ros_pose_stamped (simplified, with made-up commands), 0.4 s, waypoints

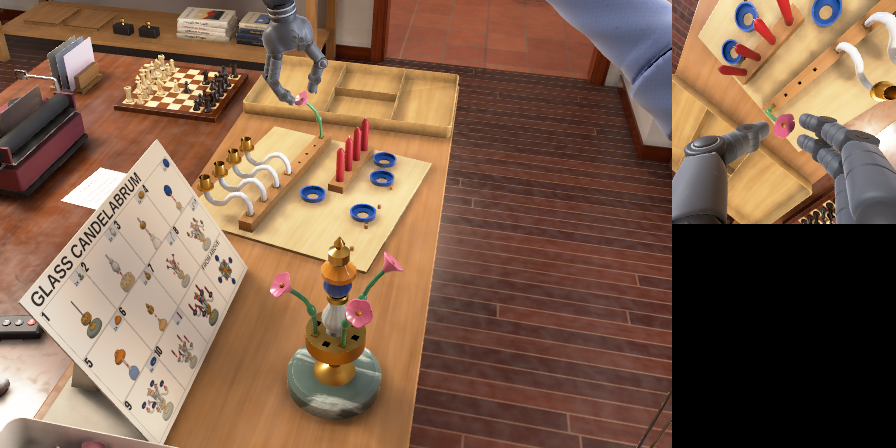R 352 -1095 169, -20 2 -98, 98 -9 -20, 36, tips 0 -30 177, 15 29 178, -15 29 178. Base. Camera 961 223 861, -38 -71 -59, -89 46 3
pose: {position: {x: 0.3524, y: -1.0953, z: 0.1690}, orientation: {x: -0.735, y: -0.671, z: 0.069, w: 0.075}}
gripper: {position: 0.0365}
thumb: {thumb_x: 0.0000, thumb_y: -0.0302, thumb_z: 0.1767}
index: {index_x: 0.0152, index_y: 0.0288, index_z: 0.1785}
middle: {middle_x: -0.0152, middle_y: 0.0288, middle_z: 0.1779}
base: {forward: 0.0000, left: 0.0000, turn_left: 0.000}

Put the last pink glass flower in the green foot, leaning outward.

pose: {position: {x: 0.3481, y: -1.0945, z: 0.1479}, orientation: {x: -0.735, y: -0.671, z: 0.069, w: 0.074}}
gripper: {position: 0.0364}
thumb: {thumb_x: 0.0000, thumb_y: -0.0297, thumb_z: 0.1767}
index: {index_x: 0.0152, index_y: 0.0289, index_z: 0.1784}
middle: {middle_x: -0.0152, middle_y: 0.0289, middle_z: 0.1779}
base: {forward: 0.0000, left: -0.0001, turn_left: -0.001}
